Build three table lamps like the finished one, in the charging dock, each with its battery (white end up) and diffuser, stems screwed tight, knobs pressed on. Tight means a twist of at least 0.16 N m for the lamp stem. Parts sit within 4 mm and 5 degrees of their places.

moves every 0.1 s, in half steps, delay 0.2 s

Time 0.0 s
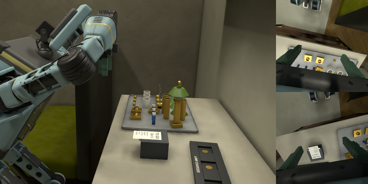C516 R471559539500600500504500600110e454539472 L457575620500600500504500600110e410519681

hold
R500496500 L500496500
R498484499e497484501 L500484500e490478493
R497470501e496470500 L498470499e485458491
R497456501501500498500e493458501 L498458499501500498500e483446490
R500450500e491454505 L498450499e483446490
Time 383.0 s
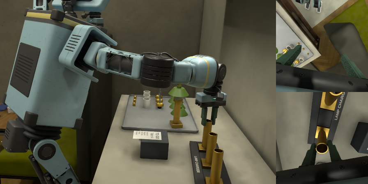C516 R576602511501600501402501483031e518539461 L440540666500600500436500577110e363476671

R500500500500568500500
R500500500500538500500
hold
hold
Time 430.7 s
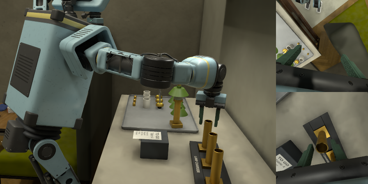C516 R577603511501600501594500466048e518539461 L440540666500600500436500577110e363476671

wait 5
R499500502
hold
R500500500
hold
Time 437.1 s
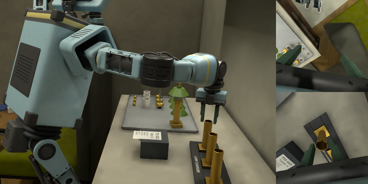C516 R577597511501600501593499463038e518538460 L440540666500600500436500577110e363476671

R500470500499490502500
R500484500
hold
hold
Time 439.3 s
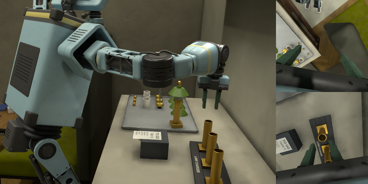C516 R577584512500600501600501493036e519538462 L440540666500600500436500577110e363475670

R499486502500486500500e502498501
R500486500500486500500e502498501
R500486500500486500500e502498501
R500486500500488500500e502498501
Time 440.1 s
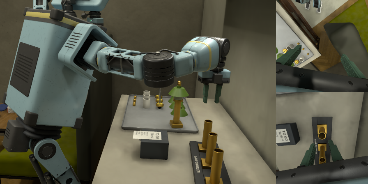C516 R577578512500600501599500513036e520538462 L440540666500600500436500577110e363475670

R500490500500492500500e503498499
R501490498500492500500e500496500
R499492497500494500500e500498500
R498496499500496500500e500498500
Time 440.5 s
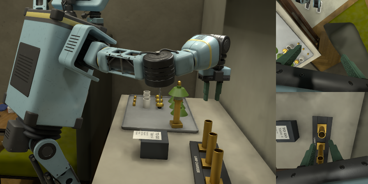C516 R577576512500600500598500519036e520537462 L440540666500600500436500577110e363475670

R500498500500496500500e500500500
R500496500e500500500
Re500500500
Re500500500
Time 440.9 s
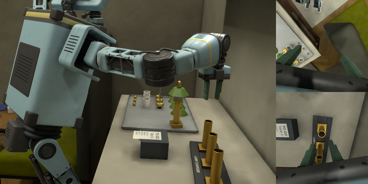C516 R577575511500600500598500522036e520537462 L440540666500600500436500577110e363475670

Re500500500
Re500500500
Re500500500
hold
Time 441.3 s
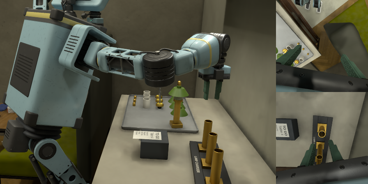C516 R577575511500600500598500522036e520537462 L440540666500600500436500577110e363475670

hold
B501501503
B507506514
B515513531
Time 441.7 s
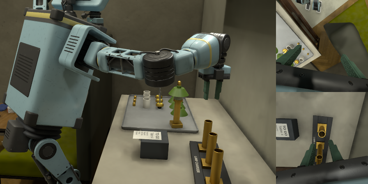C516 R577575512500600500598500522036e520537463 L440540666500600500436500577110e363475671

B522520547
B528525559
B530528565
B529527564
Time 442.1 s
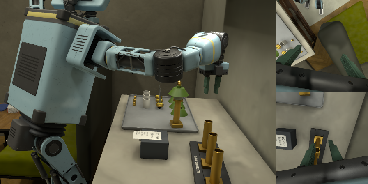C516 R584575545500600500594500534036e533537489 L428540681500600500427500568110e351475675

B525523555
B520518543
B512510525
hold
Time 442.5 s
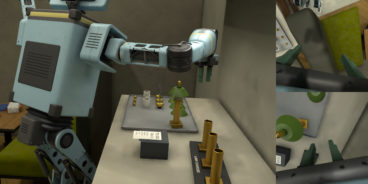C516 R585575590500600500587500549036e545537525 L409540698500600499417501555110e335475678

hold
hold
hold
hold
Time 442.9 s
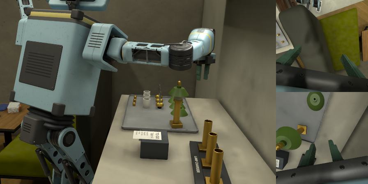C516 R586575592500600500586500551036e546537528 L408540697500600500416500554110e333475678

hold
hold
hold
hold
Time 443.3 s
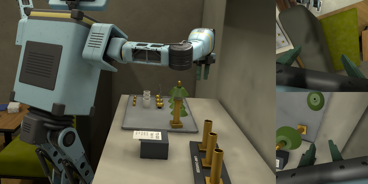C516 R585575593500600500586500551036e546537528 L407540698500600500416500554110e333475678

R497504505500498500500
R493508515502496501500
R490514526503492503500
R485520537503488503500
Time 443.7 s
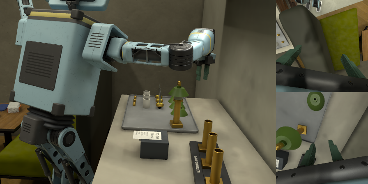C516 R585576594500600501585500552036e546537529 L407540698500600500416500554110e333475678

R478526547503484503500e510508522
R471530557505480503500
R464530567507476503500e512506532
R458534571505474504500
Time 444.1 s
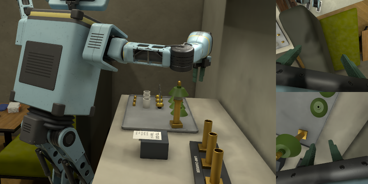C516 R580581604497600503579500562036e548540534 L407540698500600500416500554110e333475678

R455528578505472503500e515504544
R448532579505468503500e516498547
R441526579505468503500e514494551
R439524575505468503500e512492554
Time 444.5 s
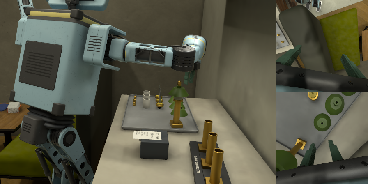C516 R570588621493600506564500577036e552541544 L407540698500600500416500554110e333475678

R438520572504466500500e510484555
R437522564503466499500e508480554
R439518555501468498500e507474552
R443518546500468496500e503472550
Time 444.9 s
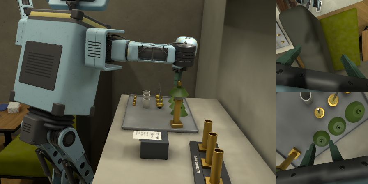C516 R557593636492599507543498590036e554538555 L407540698500600500416500554110e333475678

R452514537500472496500e500470547
R457508531500474496500e498462543
R464516521496478494500e498468539
R473508516499480493500e496466533
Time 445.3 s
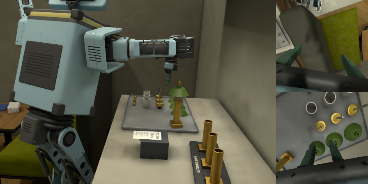C516 R545597644493600504522498598036e554531566 L407540698500600500416500554110e333475678

R478508510498482495500e494468528
R484506506497486497500e494472523
R489502504497488497500e493474519
R494508499497492497500
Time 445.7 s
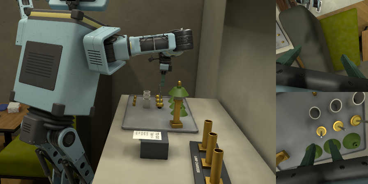C516 R541598647498600502509498600036e553524572 L407540698500600500416500554110e333475678

R496502500499494497500e497486512
hold
hold
R501494503501500498500
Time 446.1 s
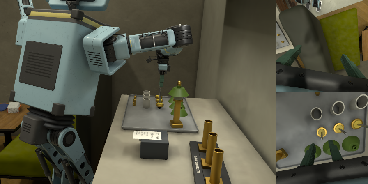C516 R539600647499600500504500600036e552521574 L407541698500600499416500554110e333476679

hold
hold
R500508500500500500503
R500518500500500500494
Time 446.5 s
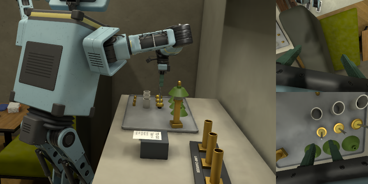C516 R539599647500600500504500600036e552521575 L407540698500600500416500554110e333476678

R500528500
R500536500
R500544500500500500496
R500544500500500500493
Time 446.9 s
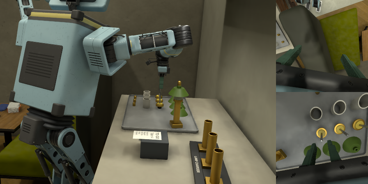C516 R539605647500600500504500600030e552523576 L407540698500600500416500554110e333476678

R498540499
R498532499
R500524500
R501518498
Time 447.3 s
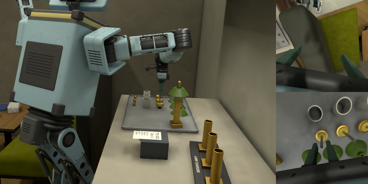C516 R539613647500600500504500600023e553527578 L407540698500600500416500554110e333476678

hold
R500502500500502500503
hold
R500500500500500500496
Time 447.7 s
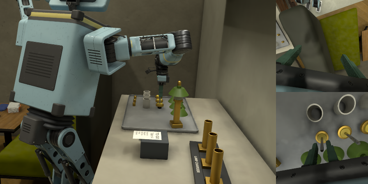C516 R539615647500600500504500600026e553528578 L407540698500600500416500554110e333476678

hold
hold
hold
R500504500
R500510500
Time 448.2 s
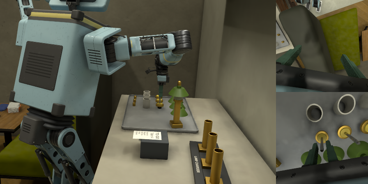C516 R539616647500600500504500600022e553528578 L407540698500600500416500554110e333476678

R500512500500500500503
R500512500
R500512500500500500495
R500510500
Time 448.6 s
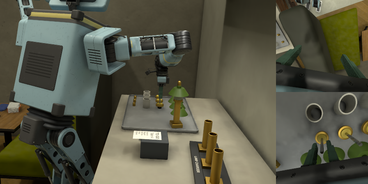C516 R539618647500600500504500600025e553529579 L407540698500600500416500554110e333476678

R500510500
R498510499
R498512499
R500512500
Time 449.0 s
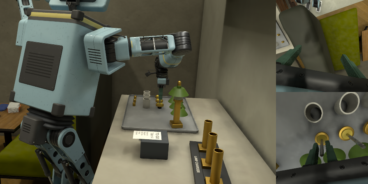C516 R539620647500600500504500600020e553530579 L407540698500600500416500554110e333476678

R502512501
R500510500500498500503
R500512500
R500512500500500500495
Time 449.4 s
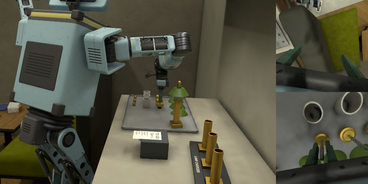C516 R539623647500600500504500600023e553531580 L407540698500600500416500554110e333476678

R500512500
R500510500
hold
R498502499
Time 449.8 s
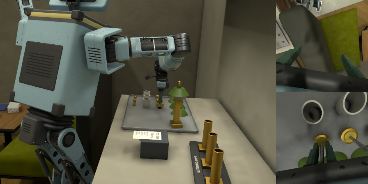C516 R539625647500600500504500600018e553533581 L407540698500600500416500554110e333476678

hold
hold
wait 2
R500500500500500500482
hold
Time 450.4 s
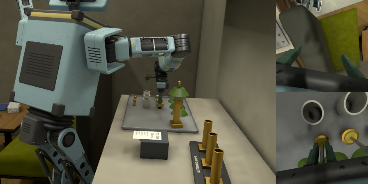C516 R539625647500600500504500600018e553533581 L407540698500600500416500554110e333476678

hold
hold
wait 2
R502486501500502500500
R502472501500506500500
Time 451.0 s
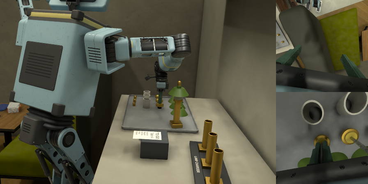C516 R539625647500600500504500600007e553533581 L407540698500600500416500554110e333476678

R502454501500510500500
R502440501500512500500
R504424502500514500500
R504412495499516502500
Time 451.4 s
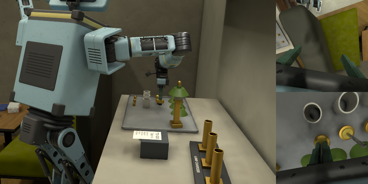C516 R540616647500600500510500599007e553529578 L407540698500600500416500554110e333476678

R514406484500520500500e498464462
R525412470500520500500
R542428451500520500500
R555454433497520501500
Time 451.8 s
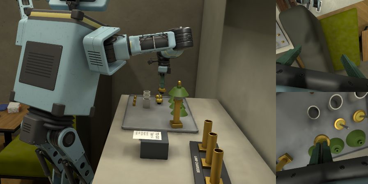C516 R543597644500600501524499597007e553522569 L407540698500600500416500554110e333475678

R565466427500520500500
R568474424500520500500e494512422
R570478425498522499500
R570480425498522499500
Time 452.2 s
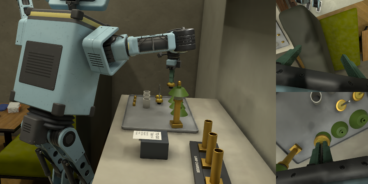C516 R556588629500600501538500592007e552524552 L407540698500600500416500554110e333475678

R569482422500520500500
R564484419500520500500
R557484414498520499500
R548484410498520499500
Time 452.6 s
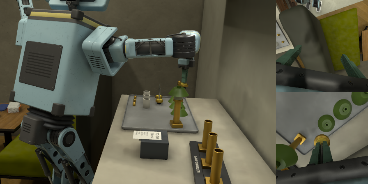C516 R571585612499600501552500585007e549530537 L407540698500600500416500554110e333475678

R539486406498520499500
R536486400498522499500
R527490398500520500500
R518492396500520500500
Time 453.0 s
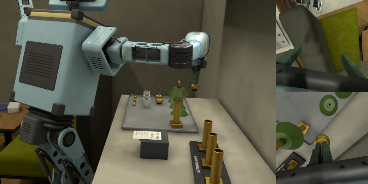C516 R580581591500600500565500576007e544538524 L407540698500600500416500554110e333475678

R509494396498520499500
R504496396498520499500
R500498396500522500500e453518445
R495498396500522500500e449498443
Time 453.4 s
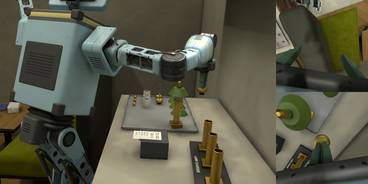C516 R583580569500600500576500566007e535547512 L407540698500600500416500554110e333475678

R493496395497520501500e446486444 Le500498500
R493496395498520499500e445476448
R493500395498520499500e443470452
R494494400500520500500e443460456
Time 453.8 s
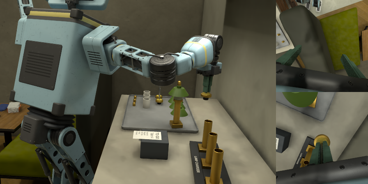C516 R582580546499600500585501553007e523545500 L407541698500600499416500554110e334475679

R492498399499520502500e444452463
R490498398500520500500e444448468
R491498396500520500500
R489496396501522498500
